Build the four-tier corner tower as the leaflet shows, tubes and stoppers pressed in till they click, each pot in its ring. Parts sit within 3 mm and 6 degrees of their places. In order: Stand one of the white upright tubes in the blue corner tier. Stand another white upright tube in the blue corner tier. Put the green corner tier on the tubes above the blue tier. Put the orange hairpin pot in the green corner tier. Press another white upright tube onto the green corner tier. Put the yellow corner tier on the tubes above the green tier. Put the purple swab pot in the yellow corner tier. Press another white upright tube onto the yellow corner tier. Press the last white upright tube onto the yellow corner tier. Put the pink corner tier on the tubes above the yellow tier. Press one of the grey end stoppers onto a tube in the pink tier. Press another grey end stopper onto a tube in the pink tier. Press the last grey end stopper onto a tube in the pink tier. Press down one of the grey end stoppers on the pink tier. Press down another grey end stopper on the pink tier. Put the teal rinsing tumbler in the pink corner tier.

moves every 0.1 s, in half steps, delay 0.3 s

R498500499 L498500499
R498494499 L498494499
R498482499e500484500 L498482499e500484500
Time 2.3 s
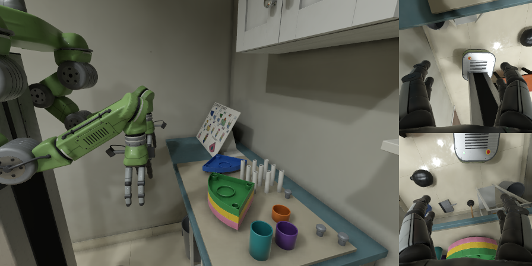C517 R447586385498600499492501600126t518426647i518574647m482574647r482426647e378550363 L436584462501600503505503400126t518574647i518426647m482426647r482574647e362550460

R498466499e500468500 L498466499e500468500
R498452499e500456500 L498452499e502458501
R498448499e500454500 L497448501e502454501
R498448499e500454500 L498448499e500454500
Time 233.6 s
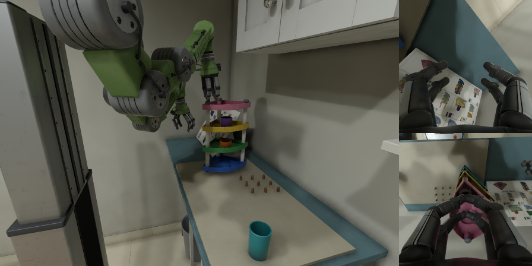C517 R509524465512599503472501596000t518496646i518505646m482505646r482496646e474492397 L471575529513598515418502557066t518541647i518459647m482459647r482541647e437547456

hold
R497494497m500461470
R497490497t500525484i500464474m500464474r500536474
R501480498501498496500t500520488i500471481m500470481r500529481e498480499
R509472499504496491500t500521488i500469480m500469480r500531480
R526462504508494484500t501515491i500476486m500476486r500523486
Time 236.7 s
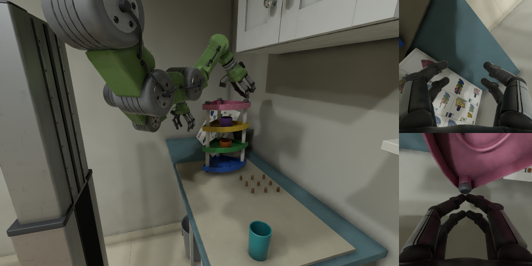C517 R553520478560576527457502590000t518494648i518507648m482508647r482493647e482506398 L471575529513598515418502557066t518541647i518459647m482459647r482541647e436547456

Rr500543463
R500500496
R500500496
R500502496
hold
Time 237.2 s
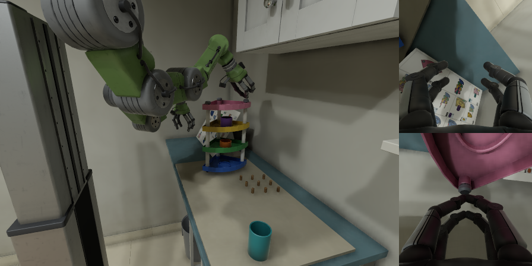C517 R552521478560576527457502590000t518496646i518505646m482505645r482496646e482506398 L471575529513598515418502557066t518541647i518459647m482459647r482541647e436547456

R497500497
R496502499
hold
R499498497
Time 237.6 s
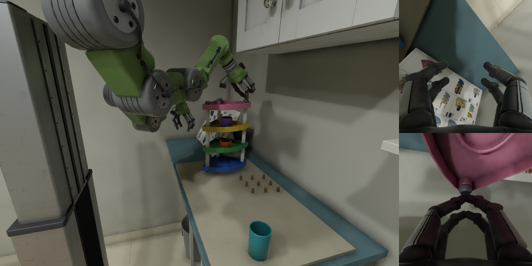C517 R553521478560576527457502590000t518497646i518505646m482505645r482496646e482506397 L471575529513598515418502557066t518541647i518459647m482459647r482541647e436547456

R498498495i500456463
hold
R497498497
hold
hold
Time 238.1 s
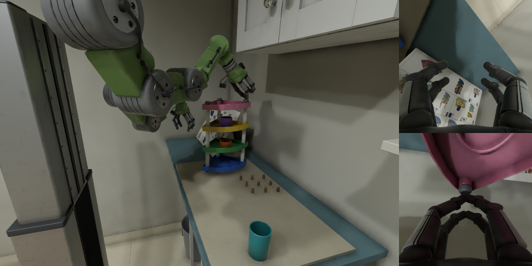C517 R553521478560576527457502590000t518497646i518505646m482505645r482496646e482506397 L471575529513598515418502557066t518541647i518459647m482459647r482541647e436547456

R499496497
R499494497
R497490497
R491482495500502504500
R479472492498502510500m500458465r500542464
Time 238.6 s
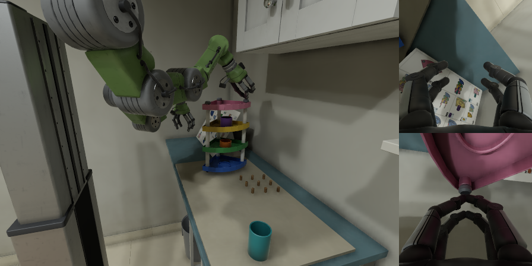C517 R553521478560576527457502590000t518497646i518505646m482505645r482496646e482506398 L471575529513598515418502557066t518541647i518459647m482459647r482541647e436547456

R454464487496504518500t500524484i500465474m500467476r500534475
R430462482492506522500t500507495i500485492m500487493r500513492
R416462479489508528500t500495500i500502499m500503500r500496500
R410468479488510532500t500494501i500505501m500505501r500495501
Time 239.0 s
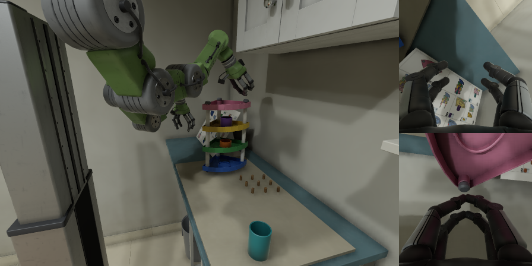C517 R548516477555580525458501591000t518496646i518505646m482505645r482496646e481502399 L471575529513598515418502557066t518541647i518459647m482459647r482541647e436547456

R410480477487510534500i500505501r500496501
R414496474487510536500
R420510470487510536500i500501500
R427520468485510533500
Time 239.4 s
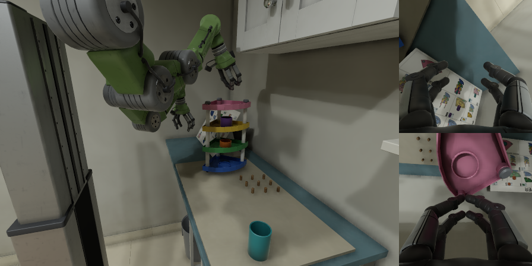C517 R532511474541590517463499593001t518491646i518508646m482508646r482492646e479494400 L471575529513598515418502557066t518541647i518459647m482459647r482541647e436547456

R437528470487510529500
R450532473489508524500
R467534481492504514500
R479534488
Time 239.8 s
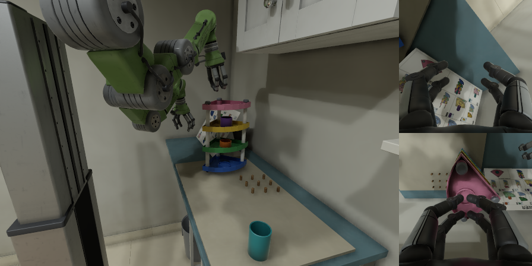C517 R516514468520598507470500595004t518490647i518510647m482510647r482491647e476487399 L471575529513598515418502557066t518541647i518459647m482459647r482541647e437547456

R488524493
R493514495
hold
hold
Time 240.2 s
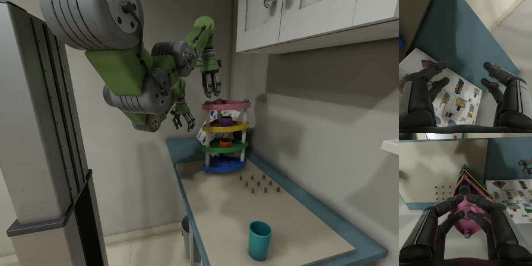C517 R509522465512599502472501596004t518490647i518510647m482510647r482491647e474490397 L471575529513598515418502557066t518541647i518459647m482459647r482541647e437547456

hold
R500502496t500505500i500495500m500495500r500505500
R498506493
R498506493t500505500i500495500m500495500
R498504495t500505498i500493497m500493497r500508497
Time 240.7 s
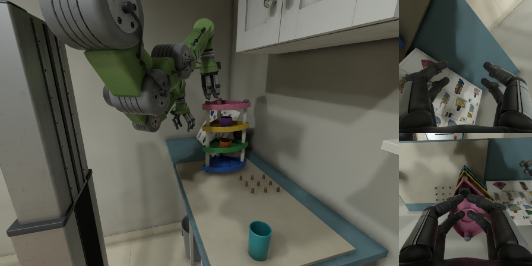C517 R509523465512599502472501596002t518491647i518509647m482509647r482491647e474490397 L471575529513598515418502557066t518541647i518459647m482459647r482541647e437547456

Rt500516491i500477487m500477487r500523487
R497502497t500527483i500463474m500464475r500537474
R497502497t500533476i500455462m500456463r500545462
Rm500456463
